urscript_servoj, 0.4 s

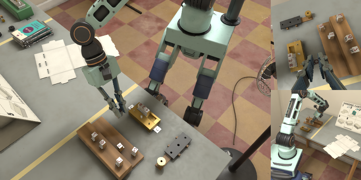R joints 6 37 -24 94 49 66 58, 564 -80 896, 17 46 -87, 94 -34 0, 14. Torso joints 280. Base. Camera 918 164 1557, -54 -28 -79, -46 89 0
servoj([0.0995, 0.6447, -0.4235, 1.6332, 0.8528, 1.1441, 1.0038])
rq_move(229)
set_torso([0.280])
set_base([0.000, 0.000, 0.0000])

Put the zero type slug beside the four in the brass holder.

servoj([-0.0423, 0.5013, -0.4251, 1.8859, 0.8701, 1.0158, 0.9916])
rq_move(255)
